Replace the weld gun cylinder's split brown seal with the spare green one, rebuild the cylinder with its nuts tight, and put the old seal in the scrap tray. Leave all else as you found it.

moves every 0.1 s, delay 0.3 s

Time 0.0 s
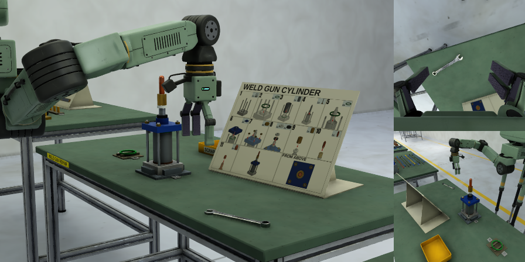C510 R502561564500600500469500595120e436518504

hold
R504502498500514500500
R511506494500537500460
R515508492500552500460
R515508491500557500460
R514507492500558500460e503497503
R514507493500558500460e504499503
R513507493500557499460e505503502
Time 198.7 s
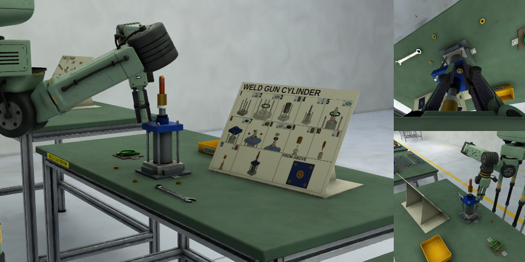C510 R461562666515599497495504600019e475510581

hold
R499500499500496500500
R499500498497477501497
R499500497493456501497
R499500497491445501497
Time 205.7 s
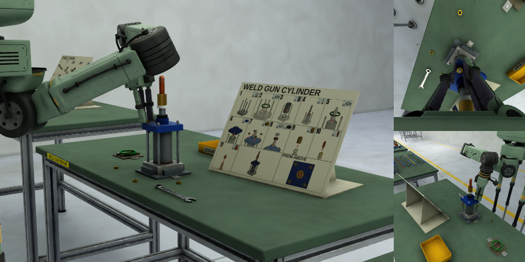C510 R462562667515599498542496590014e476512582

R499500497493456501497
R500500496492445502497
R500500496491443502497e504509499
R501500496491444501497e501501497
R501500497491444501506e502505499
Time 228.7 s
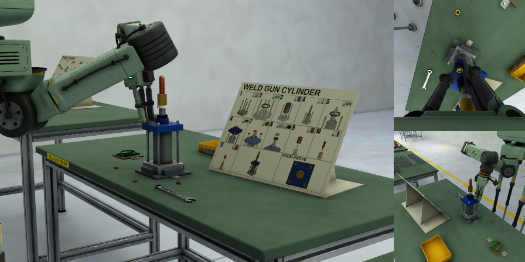C510 R462561667515599497544496590015e475508581

R499500499498487501497
R499500498495466501497
R499500497492450501497
R500500496491444501506
R500500496491442502500
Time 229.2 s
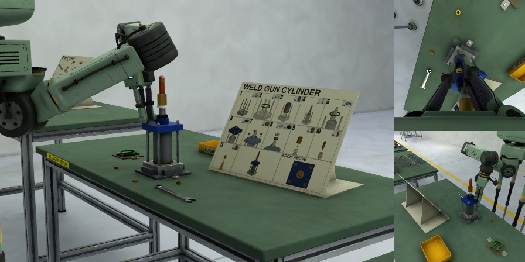C510 R462561667515599498538497592013e475509581

R501500497491444502500e504511501
R502500497490444501500e500501499
R502500497491444501500e500501499
R503499498491443501500e499497497
R503499499491443502500
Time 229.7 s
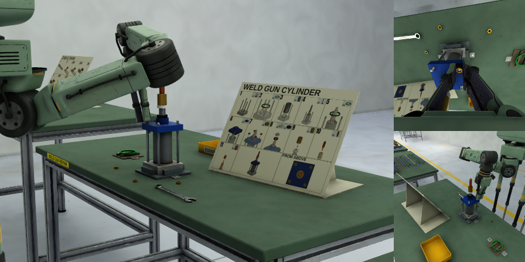C510 R462561666515599498444510582013e479518582

R502500499493456501510e502506502
R501500499496478500506
hold
hold
R500500501502511500500
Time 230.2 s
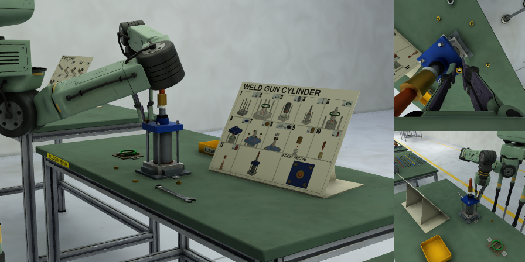C510 R463561665514599498401514499015e479520582

R499500501505529499500
R498500500506542499500
R497500500507546499500
R498501501507548499500
R498501502507547499500
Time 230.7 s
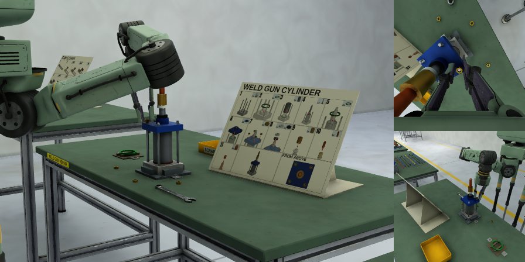C510 R463561665515599497402515513019e479518581

R499500501506538499490
R499500500503519499500
R500500500501505500500
hold
hold
